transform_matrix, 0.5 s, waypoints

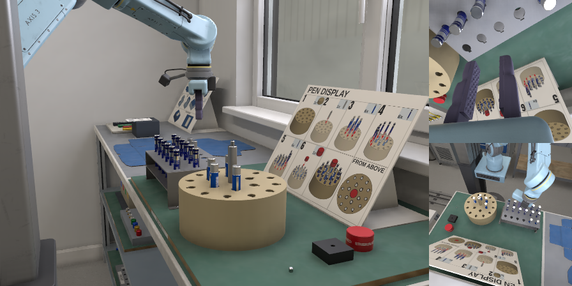R 364 -501 214, 0 0 -100, 93 -36 0, 24. Camera -627 -163 350, 92 -35 -20, -36 -93 0
matrix: 0.364 0.931 -0.001 0.364 0.931 -0.364 -0.001 -0.501 -0.001 -0.001 -1.000 0.214; gripper: 0.024

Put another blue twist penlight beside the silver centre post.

matrix: 0.016 1.000 0.004 0.442 1.000 -0.016 -0.002 -0.507 -0.002 0.004 -1.000 0.184
